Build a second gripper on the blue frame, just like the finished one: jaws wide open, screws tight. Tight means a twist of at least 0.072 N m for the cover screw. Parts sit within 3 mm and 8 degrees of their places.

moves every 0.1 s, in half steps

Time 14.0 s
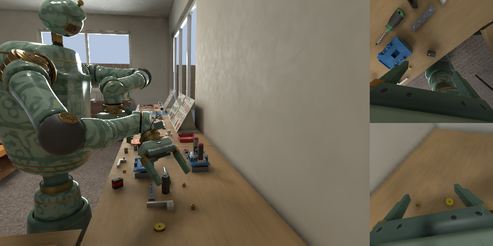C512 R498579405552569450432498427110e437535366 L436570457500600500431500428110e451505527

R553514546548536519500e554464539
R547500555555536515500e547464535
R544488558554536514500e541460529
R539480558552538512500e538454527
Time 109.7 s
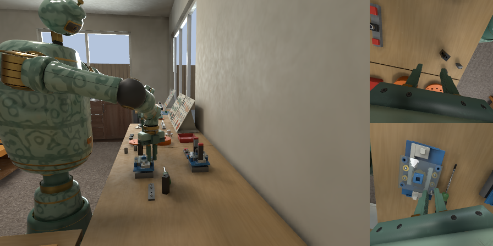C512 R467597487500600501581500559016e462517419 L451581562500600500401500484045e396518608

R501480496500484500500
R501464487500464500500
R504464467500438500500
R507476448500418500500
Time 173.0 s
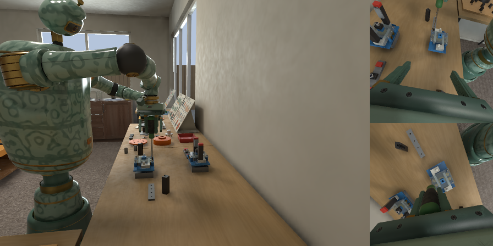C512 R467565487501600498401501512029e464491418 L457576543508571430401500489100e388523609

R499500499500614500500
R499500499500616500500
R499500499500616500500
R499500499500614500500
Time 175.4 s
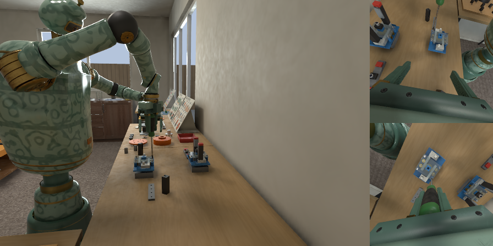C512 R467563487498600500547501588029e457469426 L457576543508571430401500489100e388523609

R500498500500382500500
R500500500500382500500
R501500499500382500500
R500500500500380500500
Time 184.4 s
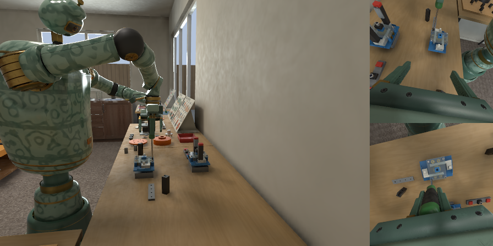C512 R467565487496600499484500599029e461481422 L457576543508571430401500489100e388523609

R497500500500520500500
hold
R499500499500502500500
hold
hold
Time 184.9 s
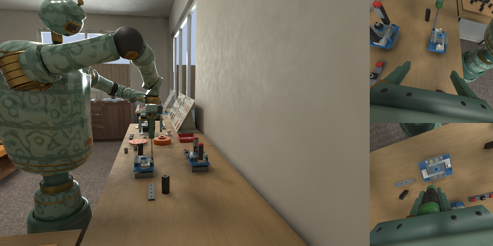C512 R467565487496600499490501599029e461480422 L457576543508571430401500489100e388523609

R499502501500534500500
R499502501500568500500
R499502501500582500500
R499502501500584500500
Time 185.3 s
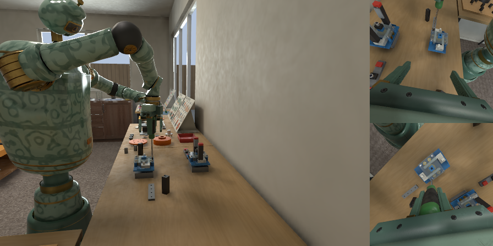C512 R467565487496600501536501593029e460476424 L457576543508571430401500489100e388523609

R499502501500586500500e485464518
R499502501500586500500
R499502501500586500500
R499502501500580500500
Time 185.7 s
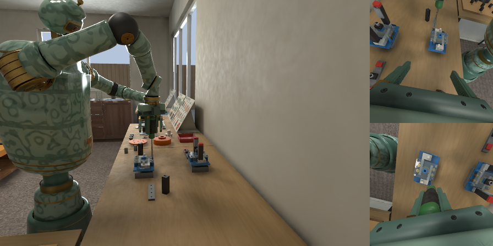C512 R467565487497600502583501556029e456469427 L457576543508571430401500489100e388523609

R500502500501552499500
R500502500501522499500
R500502500
hold
R500502500500500500500
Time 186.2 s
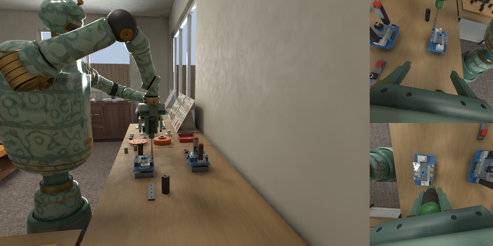C512 R467565487498600503590501543029e455466429 L457576543508571430401500489100e388523609

R500502500500490500500
R500500500500480500500
R500490500500482500500
R500480500500488500500
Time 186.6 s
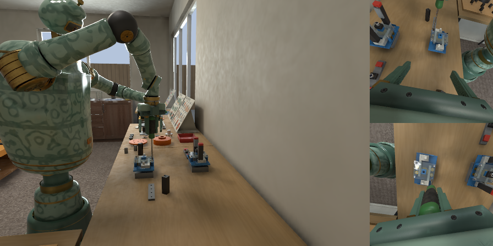C512 R467565487497600503586501552029e456467428 L457576543508571430401500489100e388523609

R499478501500472500500
R496484501500448500500
R493490501500422500500
R490490501500404500500
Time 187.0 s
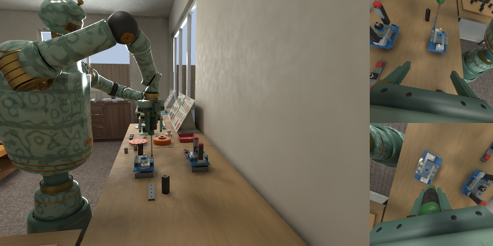C512 R466561487497600502562501579029e457469425 L457576543508571430401500489100e388523609

R487490504500394500500
R484492504500392500500
R486496506500392500500
R486498506499392501500
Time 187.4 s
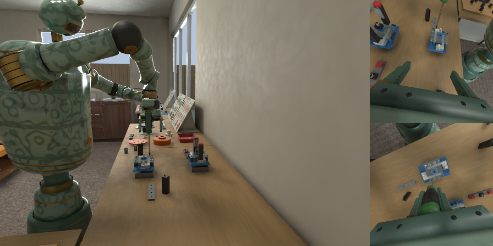C512 R464560489496600499487501599029e460477422 L457576543508571430401500489100e388523609

R484498507500390500500
R484498507500390500500
R486498509500392500500
R486498509500392500500
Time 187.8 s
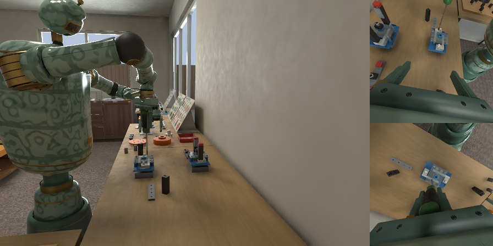C512 R461559490498600496419501559029e462484422 L457576543508571430401500489100e388523609

R486500509500392500500
R487502507500392500500
R487500507500390500500
R486500509500390500500
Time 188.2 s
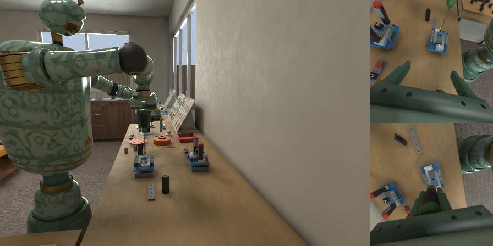C512 R458560492501600496402500482029e463492423 L457576543508571430401500489100e388523609

R486500509499392499500
R487500507500392500500
R487498507500390500500
R486498509500390500500
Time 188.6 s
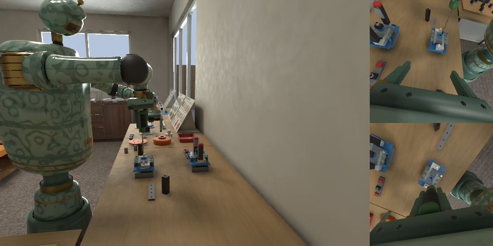C512 R455560494504600498445501416029e464500423 L457576543508571430401500489100e388523609

R485498510500392500500
R483500509500392500500
R484500507500390500500e496550501
R484500507500390500500
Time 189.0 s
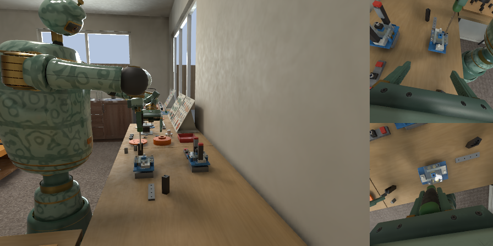C512 R452559495504600501523500403029e463509424 L457576543508571430401500489100e388523609

R484500507500392500500
R483500509500392500500
R483502509500392500500e487550510
R486502509500392500500
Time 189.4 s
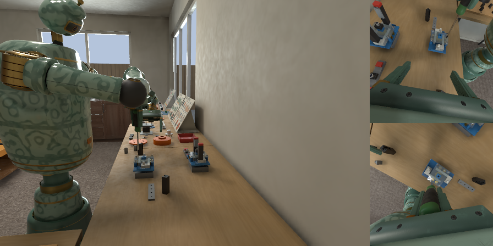C512 R449560497502600503586500449029e461518426 L457576543508571430401500489100e388523609

R486504509500394500500
R487506507500402500500
R490508504500420500500
R494506503500438500500e489532509
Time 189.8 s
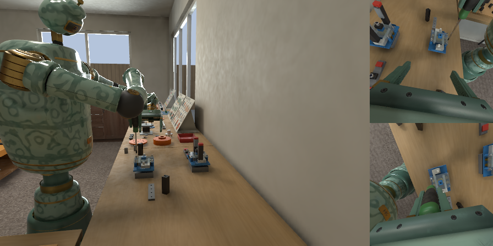C512 R447561499499600504598501517029e458526428 L457576543508571430401500489100e388523609

R497504500500466500500
hold
R500498500500498500500
hold
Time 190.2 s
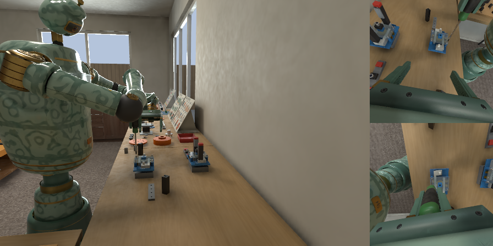C512 R446562499498600503594501533029e457529429 L457576543508571430401500489100e388523609

hold
R500504497
R499510496499502501500
R497516497499504501500
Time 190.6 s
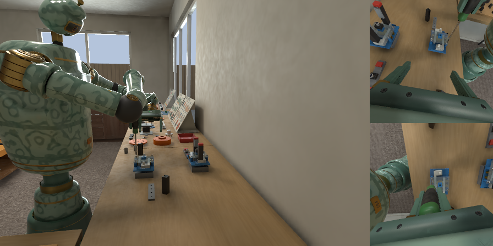C512 R446563498498600503595501532029e457530429 L457576543508571430401500489100e388523609

R497516500500514500500
R499510499500552500500
R501506499499594499500
R503506497499616499500e513468493
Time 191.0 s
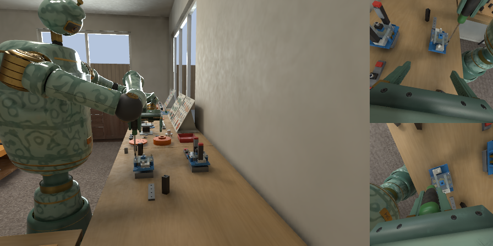C512 R446564498498600504600502496029e458527427 L457576543508571430401500489100e388523609

R501506499499620499500
R501506499499620499500
R501506499499620499500e511458503
R501506499499620499500
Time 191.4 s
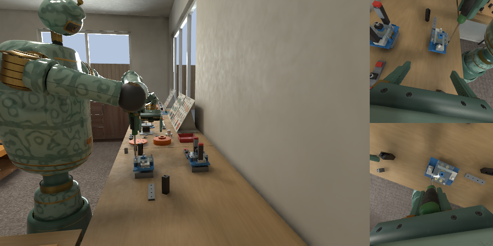C512 R446564499500600505569503428029e461519427 L457576543508571430401500489100e388523609

R500506497496620499500
R500506497497620500500e506454511
R500506497497620500500
R500506500497620500500
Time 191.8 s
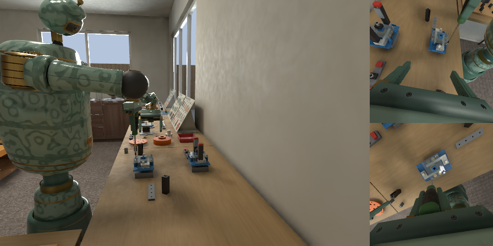C512 R446564499503600502478503402029e463509428 L457576543508571430401500489100e388523609

R500506500497620500500e501456513
R500506500497620500500
R500506500499620499500
R499506499500620500500
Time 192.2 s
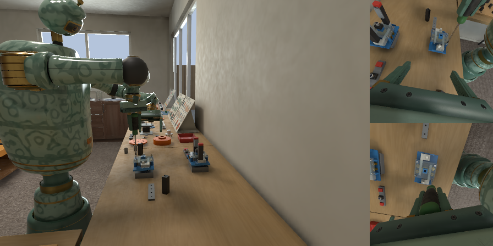C512 R446564499503600498411502455029e463498431 L457576543508571430401500489100e388523609

R499506499500620500500e496464510
R500506500500620500500
R501506499500620500500
R501506499500620500500
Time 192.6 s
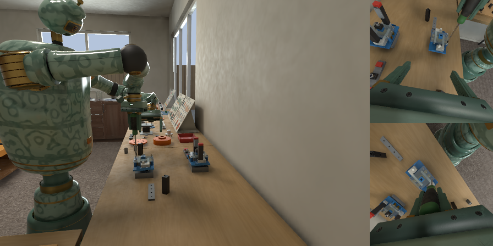C512 R446564499500600496408502540029e461490433 L457576543508571430401500489100e388523609

R501506499500620500500
R501508499500620500500
R501508499500620500500
R500508500500620497500
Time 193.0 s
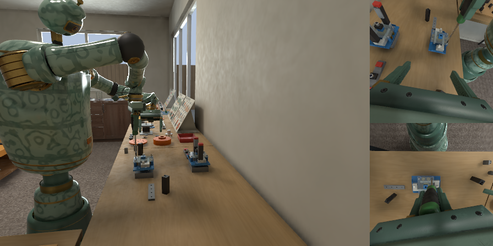C512 R446564499496600498472501596029e459481434 L457576543508571430401500489100e388523609

R499508499500620497500e486464511
R500506497500620497500e483460511
R500506497499620499500
R501506499499620499500
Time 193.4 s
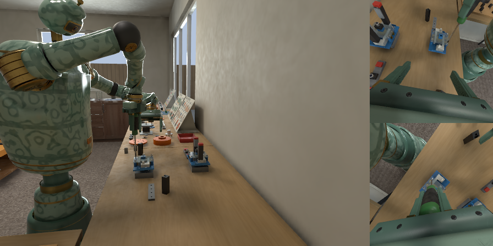C512 R446564499495600501556502583029e455472436 L457576543508571430401500489100e387523609

R500506497499612499500e447428548
R501506496499572499500e447436548
R503506497497528497500
hold
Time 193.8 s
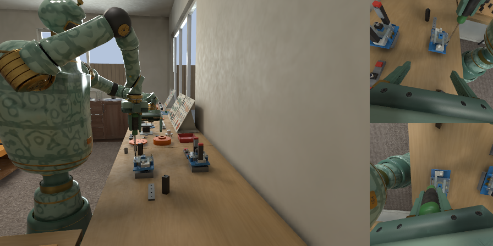C512 R446564499496600503591502542029e448461443 L457576543508571430401500489100e388523609

hold
R503500497500474497500
R503494497500442497500
R501490499500412497500
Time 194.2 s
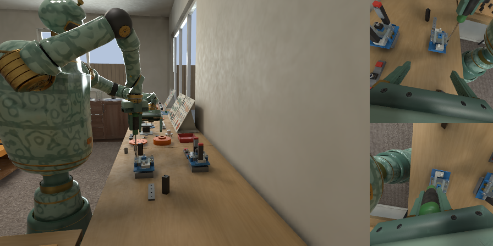C512 R447564498497600502584502554029e449462441 L457576543508571430401500489100e388523609

R500490500500392500500
R499494501500382500500
R500500503500382500500
R501502501500382500500
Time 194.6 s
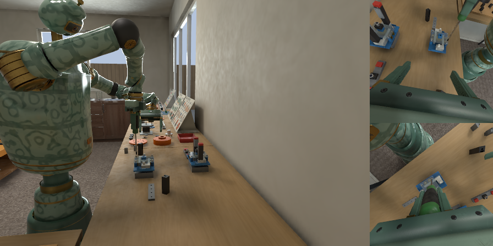C512 R447562499497600499510502600029e456472436 L457576543508571430401500489100e388523609

R499500499500382500500
R497498500500382500500
R496500501500382500500
R499500501500382500500
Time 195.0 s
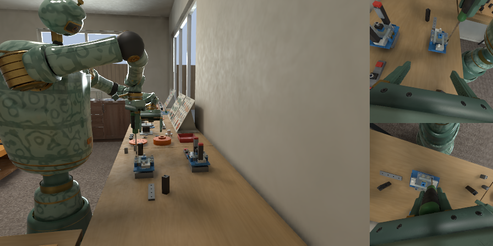C512 R447563499499600497430501571029e460482434 L457576543508571430401500489100e388523609

R499498499500380500500
R499498499500380500500
R497500500499382499500
R497500500499382499500
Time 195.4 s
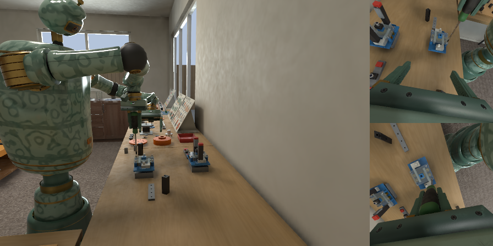C512 R446562499502600497400501491029e462490432 L457576543508571430401500489100e388523609

R499500499500380500500
R499498499500382500500
R499498499500382500500
R497500500500380500500e501552490
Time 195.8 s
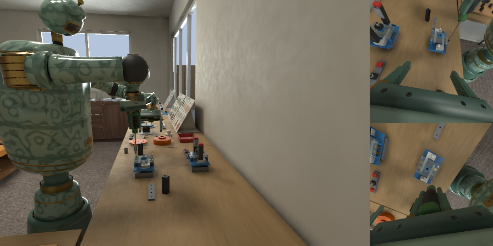C512 R446562499504600499444501417029e463499430 L457576543508571430401500489100e388523609

R497500500500380500500
R499500499501382499500
R499498499500382500500e497550489
R501498499500382500500
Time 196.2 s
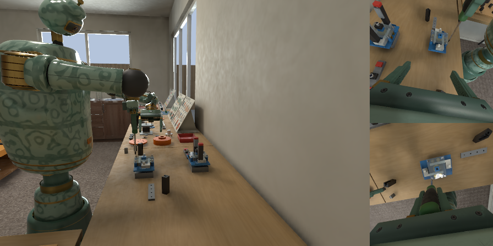C512 R446562498503600502529502404029e463510427 L457576543508571430401500489100e388523609

R501500499500382500500
R500500500500380500500
R500500500500380500500e487550501
R500502500500382500500
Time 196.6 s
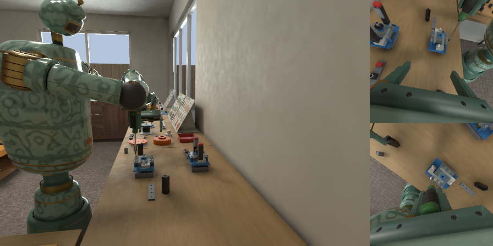C512 R446562498499600504592502461029e461520427 L457576543508571430401500489100e388523609

R499502499500382500500
R499500499501380499500
R500500500501388499500e485540513
R499502501500430500500
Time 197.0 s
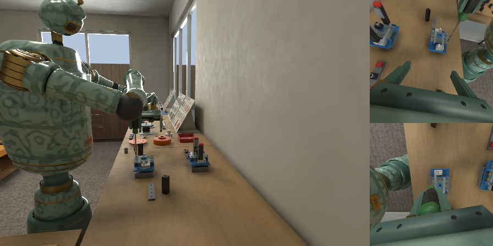C512 R447562498497600503593501536029e458529428 L457576543508571430401500489100e388523609

hold
hold
R499498499500500500500
hold
R500500500
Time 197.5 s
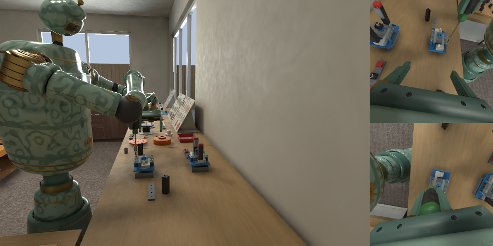C512 R446563498497600502584502555029e457530429 L457576543508571430401500489100e388523609

R500506500501502499500
R499512499504510499500
R499506499503548500500
R499498499500590500500
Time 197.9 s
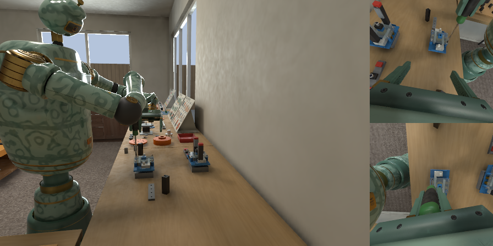C512 R446564498498600504591501541029e457531428 L457576543508571430401500489100e388523609

R500498500500610500500e516464493
R500498500500616500500
R500500500500616500500e513460499
R499500499500614500500
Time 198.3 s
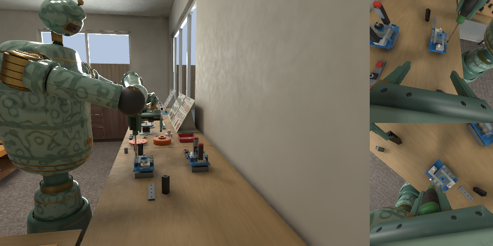C512 R446564499502600505587501450029e460523427 L457576543508571430401500489100e388523609

R499500499499614499500
R500500500500616500500e509456506
R501500499500616500500
R500502497500616500500
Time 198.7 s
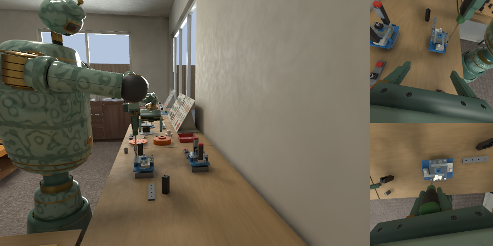C512 R446564499504600502530501405029e462513427 L457576543508571430401500489100e388523609

R500502497500616500500e504456510
R500502497497614500500
R501502499497614500500
R501502499499616499500
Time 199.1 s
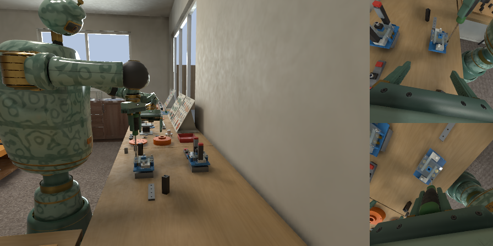C512 R446564499504600498439501421029e463503430 L457576543508571430401500489100e388523609

R500502497499616499500e499462510
R500502497500616500500
R501502499499614501500
R500502500497614500500
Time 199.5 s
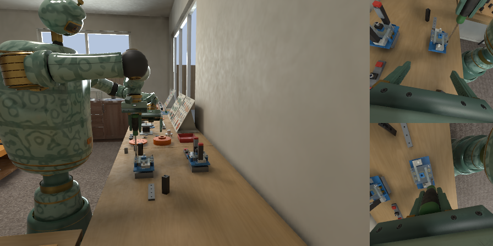C512 R447565498500600496400500494029e462495431 L457576543508571430401500489100e388523609

R499502499499616499500
R499500499499616499500
R501502499500614500500
R500502500500614500500
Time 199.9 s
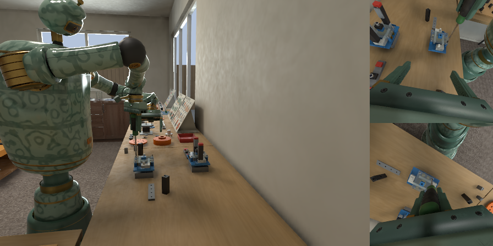C512 R447565498496600497430500571029e461485433 L457576543508571430401500489100e388523609

R499502499499616499500e492468506
R499502499499616499500
R499502499500614500500
R497502500500614500500
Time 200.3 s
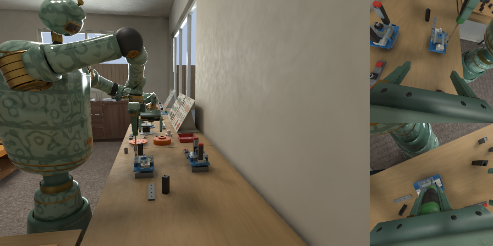C512 R447565498495600500508500600029e458478434 L457576543508571430401500489100e388523609

R497500500499616499500
R499500499499616499500
R500502500500614500500
R497502500500606500500e449434546
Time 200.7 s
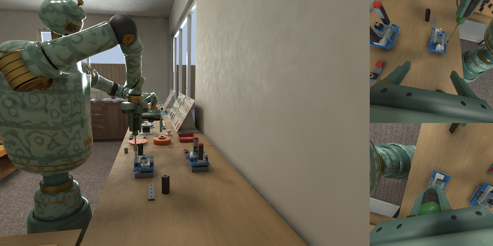C512 R446565498496600504580501560029e453467438 L457576543508571430401500489100e388523609

R500502500499568499500e451442544
hold
hold
R501500499500500500500
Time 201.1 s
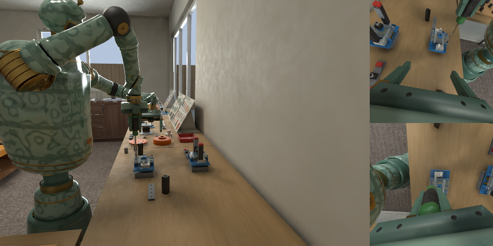C512 R446565498498600504591501542029e447460443 L457576543508571430401500489100e387523609

hold
hold
R499494499500470500500
R500486497500440500500
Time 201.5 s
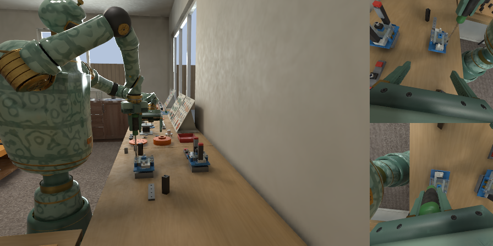C512 R446564498497600504584500554029e448461442 L457576543508571430401500489100e388523609

R500486497500412500500
R501490499500392500500
R500496500500382500500
R500498500500382500500
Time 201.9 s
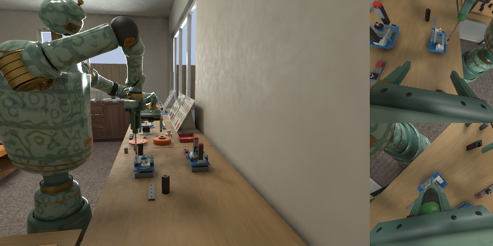C512 R447562498495600501521500598029e455469436 L457576543508571430401500489100e387523609

R499500499500382500500
R500500500500382500500
R499500501500380500500
R499498501499380499500
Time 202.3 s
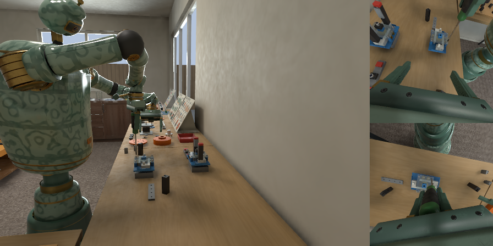C512 R447562498496600497437500578029e459480433 L457576543508571430401500489100e387523609

R499500499499382499500
R499500499500382500500
R500500500500382500500
R500498500500382500500
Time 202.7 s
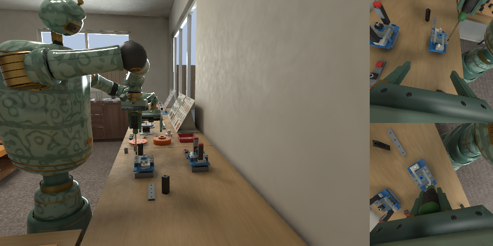C512 R447562498501600495400501502029e461488432 L457576543508571430401500489100e388523609

R499498499500380500500
R499500499500380500500
R499500499500382500500
R497498500500382500500
